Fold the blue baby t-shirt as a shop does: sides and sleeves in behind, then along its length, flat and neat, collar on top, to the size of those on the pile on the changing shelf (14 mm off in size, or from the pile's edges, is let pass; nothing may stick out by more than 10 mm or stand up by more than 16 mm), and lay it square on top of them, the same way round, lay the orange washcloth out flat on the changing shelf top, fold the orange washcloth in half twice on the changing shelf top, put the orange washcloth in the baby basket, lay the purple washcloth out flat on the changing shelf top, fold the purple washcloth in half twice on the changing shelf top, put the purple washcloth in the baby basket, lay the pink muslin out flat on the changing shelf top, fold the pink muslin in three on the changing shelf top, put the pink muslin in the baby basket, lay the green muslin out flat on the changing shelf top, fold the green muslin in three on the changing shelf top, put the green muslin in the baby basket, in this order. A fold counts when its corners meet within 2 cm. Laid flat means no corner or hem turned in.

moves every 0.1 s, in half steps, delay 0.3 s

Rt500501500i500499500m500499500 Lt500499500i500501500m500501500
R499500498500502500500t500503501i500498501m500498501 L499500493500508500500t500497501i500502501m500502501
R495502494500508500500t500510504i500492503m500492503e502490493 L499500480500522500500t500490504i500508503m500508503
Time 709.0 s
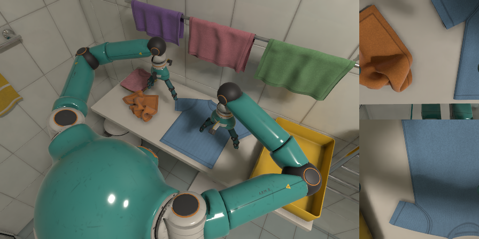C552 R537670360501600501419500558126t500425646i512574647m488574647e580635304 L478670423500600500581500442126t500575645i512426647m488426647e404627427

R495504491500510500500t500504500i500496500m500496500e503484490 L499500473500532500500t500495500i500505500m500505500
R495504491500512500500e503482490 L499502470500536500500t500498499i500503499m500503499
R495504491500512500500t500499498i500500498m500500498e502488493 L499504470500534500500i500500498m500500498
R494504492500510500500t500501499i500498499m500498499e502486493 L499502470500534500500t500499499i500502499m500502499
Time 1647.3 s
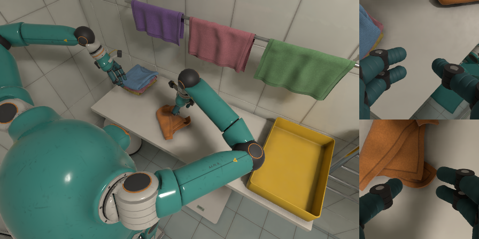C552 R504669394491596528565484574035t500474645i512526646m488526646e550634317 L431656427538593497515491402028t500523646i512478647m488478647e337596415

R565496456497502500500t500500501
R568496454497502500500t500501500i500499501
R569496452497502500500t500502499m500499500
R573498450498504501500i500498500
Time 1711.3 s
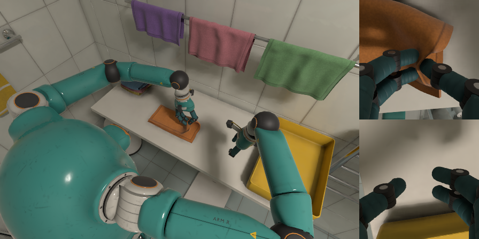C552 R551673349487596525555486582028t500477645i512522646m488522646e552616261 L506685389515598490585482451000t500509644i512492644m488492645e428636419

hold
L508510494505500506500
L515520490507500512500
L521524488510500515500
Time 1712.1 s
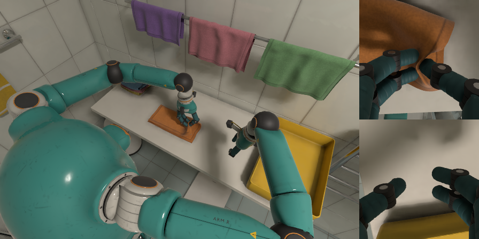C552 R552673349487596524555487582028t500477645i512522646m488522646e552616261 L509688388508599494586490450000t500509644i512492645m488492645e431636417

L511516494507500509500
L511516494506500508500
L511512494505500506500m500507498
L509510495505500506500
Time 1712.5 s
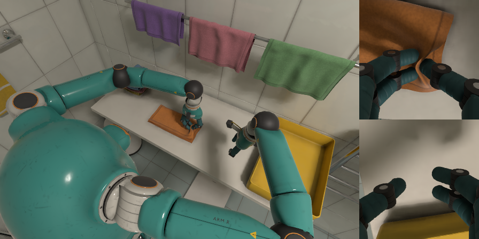C552 R551673349487596524555486582028t500477645i512522646m488522646e552616261 L511693386497600501587503450000t500508644i512492645m488492645e441634407

L505508496503500508500
L503504498502500506500t500495498i500504499m500504498
Lt500503500i500497501m500497500
L503498500t500508502i500493502m500492501
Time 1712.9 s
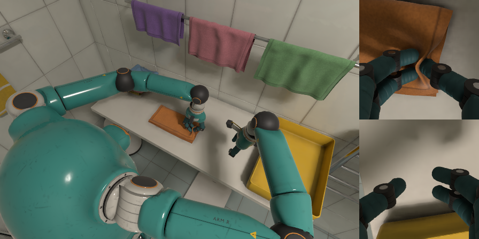C552 R551673349487596524555486582028t500477645i512522646m488522646e552616261 L513695385492600505586510450000t500508644i512492645m488492645e445634402

Lt500509501i500492501m500492501
Lt500506501
Lt500504500i500495500m500496500
L500498497t500504500i500496500m500495500
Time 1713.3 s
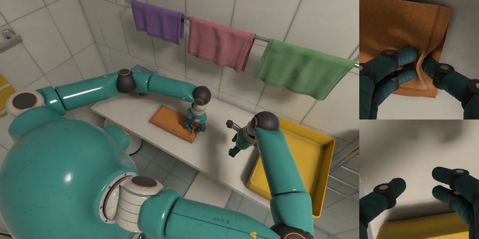C552 R551673349487596525555486582028t500477645i512522646m488522646e552616261 L513695385491599505586511450012t500515645i512486646m488486646e446634401

L502498499t500505500i500496500m500495500
L505498496i500496500
L509498495t500504500i500496500m500496500
L511498494
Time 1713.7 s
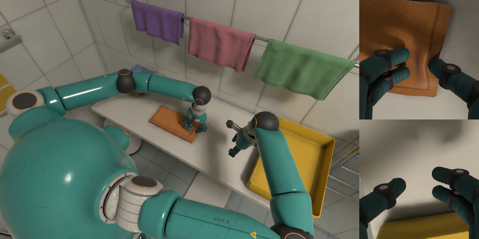C552 R551673349487596525555487582028t500477645i512522646m488522646e552616261 L514695385491599505586511450021t500520645i512481646m488481646e446634401

L509496495
L505492496501500502500
L502488499502500503500
L500480500502500503500
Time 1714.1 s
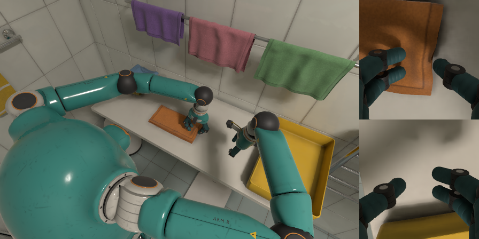C552 R551673349487596524555487582028t500477645i512522646m488522646e552616261 L515694384491599505586511450030t500524645i512477646m488477646e447633399

L498476501502500503500
L498484501
hold
hold
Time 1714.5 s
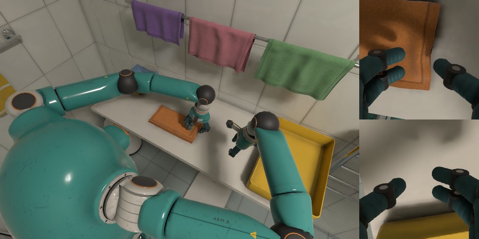C552 R551673349487596524555487582028t500477645i512522646m488522646e552616261 L516691384489599507586513450031t500524645i512477646m488477646e449631397

L497510500501500502500
L495520497t500501500i500499500m500499500
L495524497501500502500
L496522498501500502500
L499520498
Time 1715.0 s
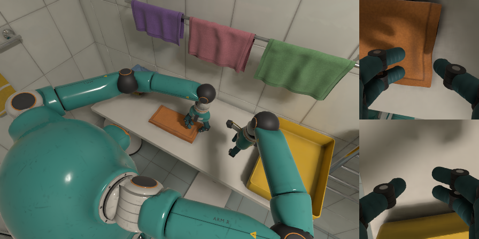C552 R551673349487596525555486582028t500477645i512522646m488522646e552616261 L515690384488599507586514451031t500524645i512477646m488477646e449630397

L500516500
L500514500
L500512500
hold
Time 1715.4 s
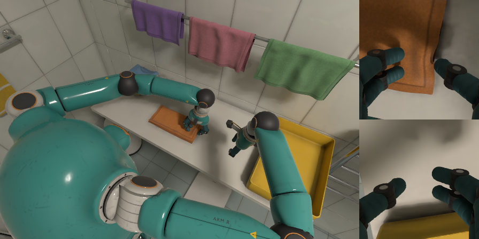C552 R551673349487596524555487582028t500477645i512522646m488522646e552616261 L514695383487599508586515451032t500525645i512476646m488476646e449633396

L500504500
Lt500500501
Lm500501500
Lt500499501i500502500m500503500
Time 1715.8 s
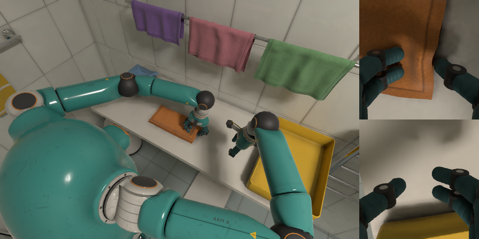C552 R551673349487596525555486582028t500477645i512522646m488522646e552616261 L515697383487599508586515451032t500525645i512476646m488476646e449634396

L498504501t500495499i500504499m500504499
L497504502t500489497i500509498m500509498
L495504504t500485495i500512497m500512497
L497502502t500488495i500511497m500511497
L498502501t500491497i500509498m500509498
L497502500i500507499
L496502501t500494499i500507499m500507499
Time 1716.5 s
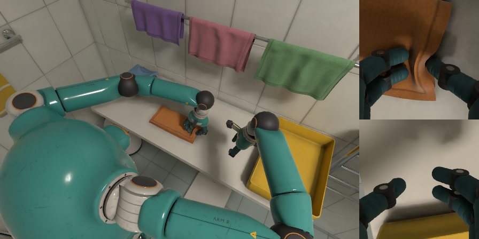C552 R551673349487596524555487582028t500477645i512522646m488522646e552616261 L514697384487599508586515451011t500513642i512484645m488484645e449634396

L497504502i500507498m500507498
L497504502t500493498i500507498m500507498
L497504502t500492497i500507498m500507498
L495504504i500508498
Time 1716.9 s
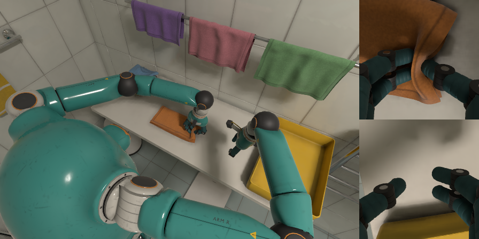C552 R551673349487596525555486582028t500477645i512522646m488522646e552616261 L513697384487599508586515451006t500511642i512488645m488487644e448634397

Lm500508498
L497506502t500492497
Lt500491497
Li500508497
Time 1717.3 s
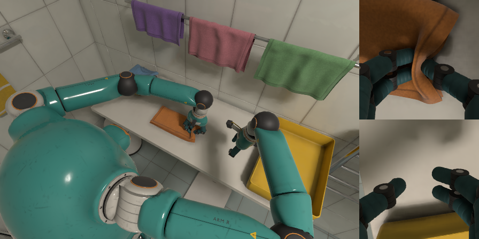C552 R551673349487596525555486582028t500477645i512522646m488522646e552616261 L513697384487599508586515451005t500510642i512489645m488488645e448634398

L497506502m500508497
hold
L497506502
L497506502
hold
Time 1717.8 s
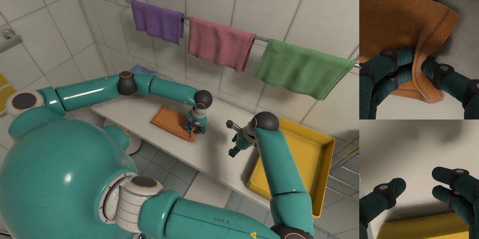C552 R551673349487596525555487582028t500477645i512522646m488522646e552616261 L513697384487599508586515451005t500510643i512489645m488489645e447634398

L497506502
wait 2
L495498504498500497500
L494488505494500492500
L492482506493500488500t500490496
L494480505493500488500
L492480503493500488500i500509497
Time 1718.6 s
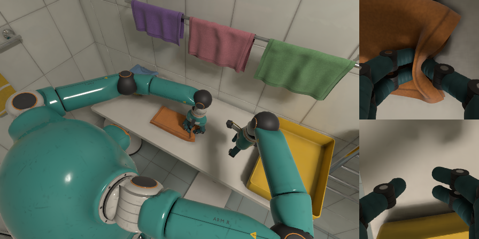C552 R552673349487596525555487582028t500477645i512522646m488522646e552616261 L512696385489599507586513450005t500511643i512489645m488489645e445634401

L494480502491500489500
L497488502
Lm500509497
hold
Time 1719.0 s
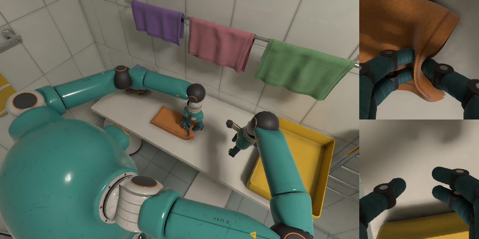C552 R551672349487596525555486582028t500477645i512522646m488522646e552616261 L511692386498600502587503450005t500511643i512489645m488489645e440634409

hold
R504500499 L489484506494500489500
R508500497 L479470512488500479500e446512551
R509500495 L472468517486500476500t500489495
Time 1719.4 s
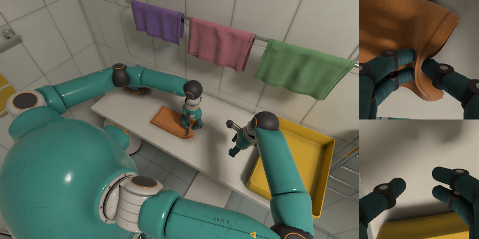C552 R552673349487596525555486582028t500477645i512522646m488522646e552616261 L511691386499600500587500450005t500511644i512489645m488489645e439634409

R509500493 L473472514484500477500
R513498487499500498500 L473476514487500480500
R518496483498500497500 L470478517490500485500
R519494479496500495500 L468482518492500486500i500509497
